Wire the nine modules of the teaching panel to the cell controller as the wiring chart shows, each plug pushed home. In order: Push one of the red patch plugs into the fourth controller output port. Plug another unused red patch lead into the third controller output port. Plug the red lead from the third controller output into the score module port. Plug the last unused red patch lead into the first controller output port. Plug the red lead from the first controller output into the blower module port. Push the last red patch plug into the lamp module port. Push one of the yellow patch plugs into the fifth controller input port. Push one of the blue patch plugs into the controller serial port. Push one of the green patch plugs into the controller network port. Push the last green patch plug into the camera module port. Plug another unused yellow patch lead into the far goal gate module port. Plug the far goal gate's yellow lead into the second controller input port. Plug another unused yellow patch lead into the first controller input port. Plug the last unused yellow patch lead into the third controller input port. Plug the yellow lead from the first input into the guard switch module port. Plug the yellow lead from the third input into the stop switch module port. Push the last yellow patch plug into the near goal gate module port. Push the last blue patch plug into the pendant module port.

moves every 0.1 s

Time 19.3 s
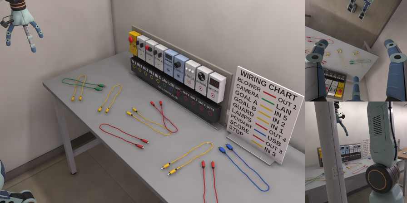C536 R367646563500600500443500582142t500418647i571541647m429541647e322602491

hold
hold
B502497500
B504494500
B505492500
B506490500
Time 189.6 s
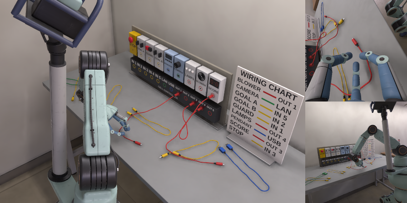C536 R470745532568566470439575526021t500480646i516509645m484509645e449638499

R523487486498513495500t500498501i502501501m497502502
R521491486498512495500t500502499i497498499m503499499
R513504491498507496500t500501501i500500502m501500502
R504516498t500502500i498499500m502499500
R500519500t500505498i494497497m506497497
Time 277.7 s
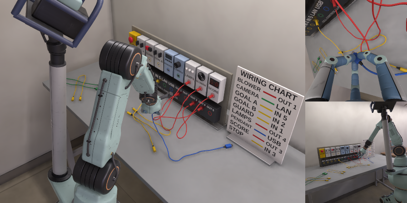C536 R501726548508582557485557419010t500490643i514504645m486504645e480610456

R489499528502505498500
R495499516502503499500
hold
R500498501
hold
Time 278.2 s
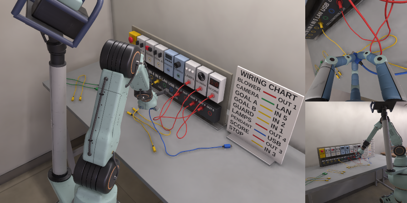C536 R499726554511581558483559421010t500490643i514504645m486504645e479611461

hold
R499500513501501494500
R497502526502502490500
R494504539503508492500
R494505548505514496500
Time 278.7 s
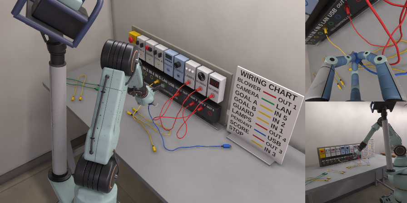C536 R498727567525577559483563425010t500490643i514504645m486504645e477615469

R494507549507516498500
R497507545508516499500
R506508537507517499500
R515510529506517499500
R521512527506517499500
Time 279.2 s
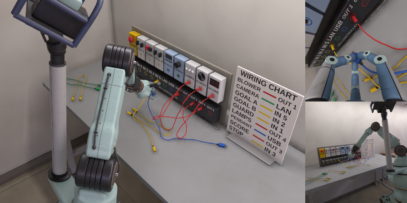C536 R502732588544570557463572441010t500490643i514504645m486504645e474628488

R523513526506516499500
R523513525507516499500
R522512524507515499500
R522508523505511499500
R521505520503506499500
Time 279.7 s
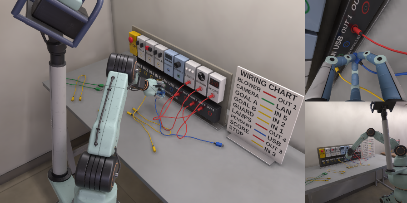C536 R514738601558564550451577459010t500490643i514504645m486504645e475643501

R517502515
R513500511
R507499506
R502500502
hold
hold
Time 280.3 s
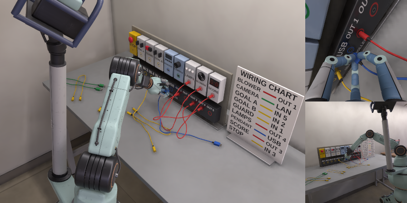C536 R519738605559563550451578460010t500490643i514504645m486504645e476647503

R502499501
R505498503500501500500
R506498503499501500500
R506498503499501500500
R504498501
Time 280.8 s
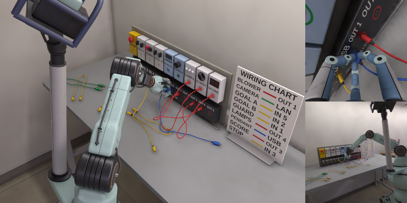C536 R521737606560564549451577460010t500490643i514504645m486504645e477648504

hold
hold
hold
R500501501
R501502502
R501503503
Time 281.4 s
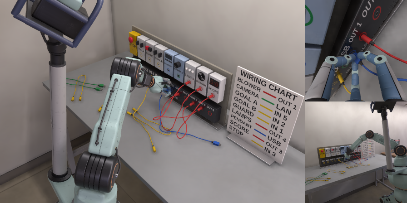C536 R521738606560564549451577460010t500490643i514504645m486505645e477649504

R501503503
R502502504
R504501504
hold
hold
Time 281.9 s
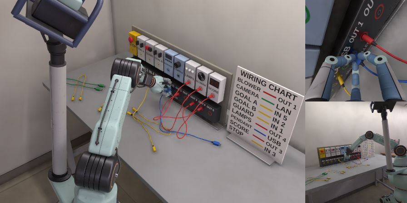C536 R522738608560564549451577460009t500490643i513505644m487505644e477650505

hold
hold
Rt500502499i490497495m509497495
Rt500503498i488495494m512495494
R501500501t500504498
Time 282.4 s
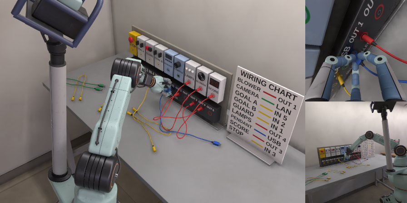C536 R522738607560564549451577460008t500491642i513505644m487505644e477650505

Rt500502499
R502500502i487496493
Ri487496494m512496494
R503500502
R504499503i488497494m511497494
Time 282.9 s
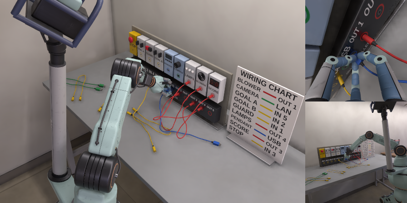C536 R522738608560564549450577460007t500493642i513504644m488505644e478651505

Rt500499500
Rt500499500i489497495m510497495
hold
Rt500501500i487496494m512496494
Rt500503499i486495493m513495493
Ri485495492
Ri486495493
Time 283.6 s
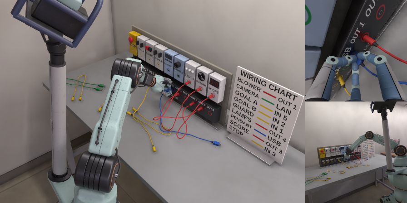C536 R523738608560564549450577460006t500493641i513504644m488505644e478651505

R502501502t500501500i487496494m512495494
R503501503t500499500i488496494m511496494
Rm510496495
R503500502t500498501i490497495m509497496
Ri489497495m510497496
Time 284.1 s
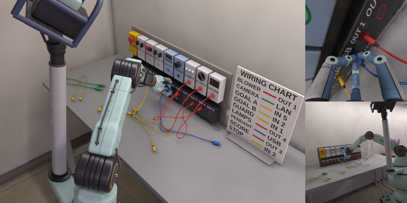C536 R523738608560564549451577460007t500492642i513504645m488505644e478651505

Rt500501500i487496493m512496494
hold
Ri488496494
Rt500500499m511496495
Rt500499500i489497495m510497495
Ri490497496m509497496
Rt500501500i488496494m511496494
Ri487496494m512495494
Rt500498501i491498496m508498496
Rt500490504i500503500m499503501
Rt500485505i506507502m493506502
Rt500487504i507507502m492507503
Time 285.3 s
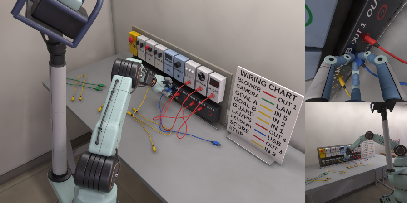C536 R523738609560564549451577460013t500488643i514507645m486507645e478651505

Rt500488504i507506502m492506502
Rt500486504i504503501m496503501
Rt500485505i501501500m499500500
R501500501t500483505
R500501498504500495500t500482506
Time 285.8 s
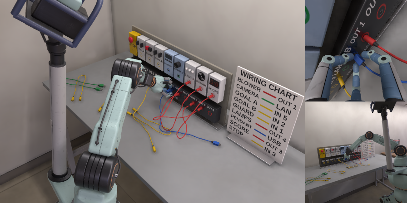C536 R523738608560564549450577460026t500484643i520512647m479512647e478651505

R497502496508500490500t500481506
R495503496510500488500t500483505
R495504496510499488500t500486504
R495504496510499488500
R494504496510499488500t500496501
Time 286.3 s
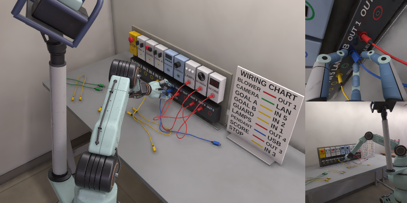C536 R521739606570541558468591474038t500466649i520512646m480511647e475653507

R493504496510499488500t500506499
R493505495509499489500t500511498
R495503497506500493500t500510498
Rt500506498
Rt500503499
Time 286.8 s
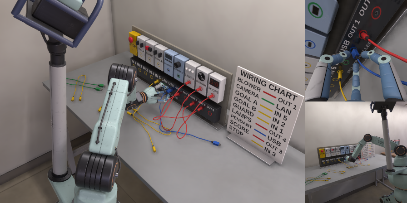C536 R518740604574523563483597486031t500476647i520512646m480511647e473659510

hold
hold
R500499500t500505500i496497500m505498500
R499499500t500505500
Rt500506500m505498500
Rt500506500i496497500m505497500
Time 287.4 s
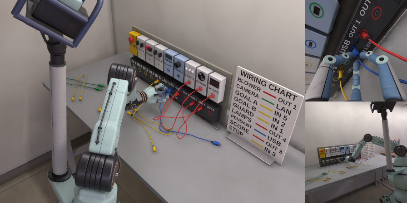C536 R518740604575523563483597486021t500482647i516509647m484509647e473659510

Rt500505500i496498500m504497500
Rt500506500i496498500m505497500
Rt500506500i495498500m505497500
Rt500505500i496497500m505497500
Rt500506500i495497500m505497500
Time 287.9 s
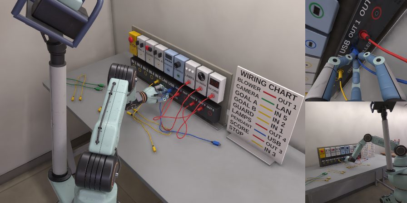C536 R518740604575523563483597486008t500490647i512508648m491505647e473659510

Rt500500499i500499499m505497499
R502500502t500506497i492495496m507496496
R504500503t500515491i481488487m518490487
R505500504t500521487i474485481m524486480
R507500505t500521486i471483478m527484478
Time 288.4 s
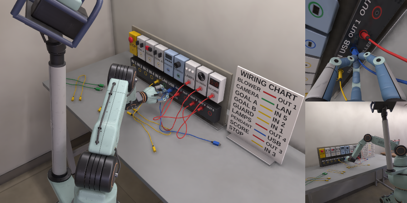C536 R518740605574523563482597485003t500496644i512508647m491506647e473659510

R508500506t500519487i469481475m529483475
R509500508t500519487i468480474m530481473
R509499508i468480473
R510499509i468479473
hold
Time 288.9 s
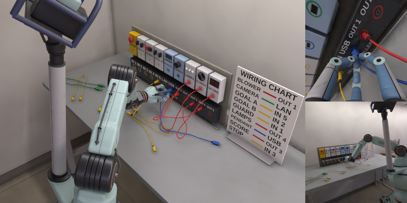C536 R519740606575523562482597485003t500497643i512509648m492507647e473660510

hold
hold
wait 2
R504500503
R501500500t500518488i468479474m530481473
R500500500t500510493i476484482m522486482
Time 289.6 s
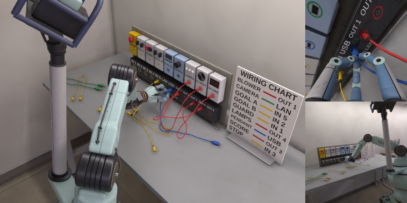C536 R519740605575523563482597485003t500496644i512509648m491506647e473659510

Rt500495500i493494494m504496494
Rt500483503i505502499m491504499
Rt500482503i508504500m489507500
Rt500482503i509506500m487508501
Rt500492501i505503500m494504501
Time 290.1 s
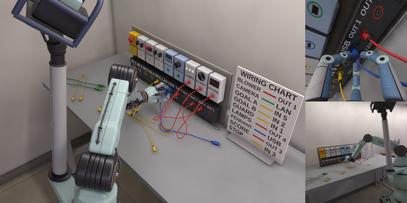C536 R519740605575523563483597486029t500476647i519511646m481511646e473659510

Rt500499500i501501500
Rt500502500
R498500498
R496500496
R496499496t500501500
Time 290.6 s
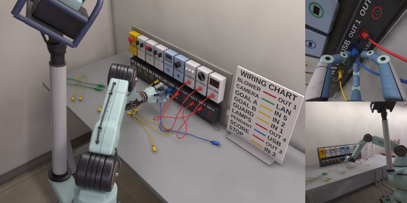C536 R518740604575523563483597486029t500477647i519511646m480511646e473659510

hold
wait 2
Rt500505500i496498500m508495500
R501500500
Rt500505500i496497500m504498500
Rt500505500i496497500m504498500
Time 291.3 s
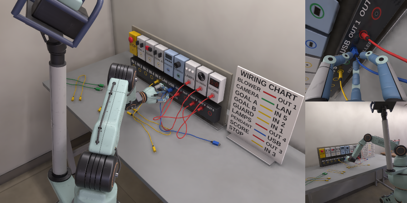C536 R518740604575523563483597486018t500483647i516509647m487508647e473658510

Rt500504500i496497500
Rt500504498i496498498m505497498
Rt500510495i487493493m514492492
Rt500501500i499500500m500500501
Rt500501502i499499502m501500502
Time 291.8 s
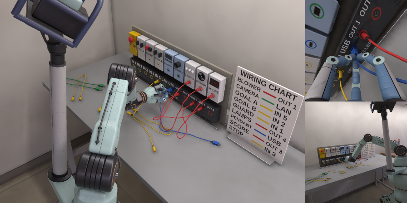C536 R518740604575523563483597486002t500491644i509505644m493504644e473658510

Rt500500501i498499499m502500499
Rt500504498i493496497m507496496
Rt500507496i491495495m508495495
R501500501m508495496
R502500502t500507497i490495495m510495495
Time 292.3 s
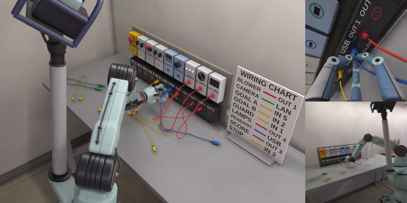C536 R518740604575523563483597486002t500491645i509505645m493504645e473658510

R504500503t500508496i489494494m511494494
R506500505
R507500505t500509496i487493493m512493493
R507500505t500509495i486492492m513492492
R508500506t500510495i485492491m514491491
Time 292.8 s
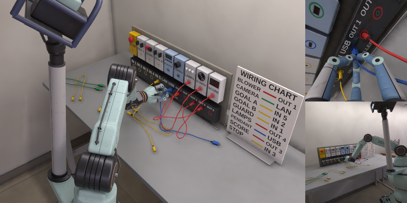C536 R519740605574523563483597485001t500492645i509505645m494504645e473659510

R508501506t500511494i484491490m515491490
R508501506i483490489m516490489
Rt500512494i482490489m517490489
Rt500512493i481489488m518489488
hold
Rt500514492i479488486m519488486
Ri478488486m520488486
Rt500515491i477487484m521487484
R506501504
R502500500t500517490i476486483m523486483
R500500498i475486482m524486482
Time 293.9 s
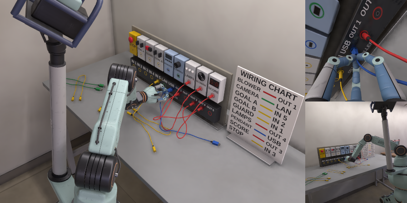C536 R518740605574523563483597486000t500493645i509504645m494504645e473659510

Rt500518489i474486481m525486481
Rt500519487i473486479m525486479
Rt500520487i472485478m526485478
Rt500521486m527485477
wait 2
Rt500517489i475487481m524487481
Rt500505496i488494492m510495492
Rt500490501i505504500m493505500
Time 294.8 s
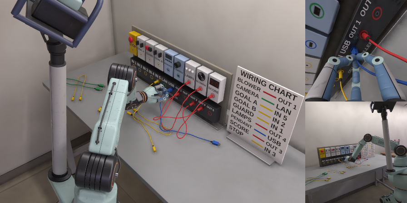C536 R518740604574523563483597486000t500492645i509504645m494503645e473658510

Rt500485502i511508502m486508502
Rt500484502i512509502m484510502
Rt500490501i510506502m488507502
Rt500497501i504502501m496503501
hold
